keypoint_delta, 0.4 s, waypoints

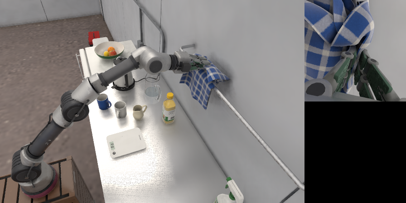R 227 512 766, 92 23 32, 21 -97 8, 8. Camera 1981, 0 70 71, 100 0 0

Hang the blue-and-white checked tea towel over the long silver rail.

R500500500496522498506477502
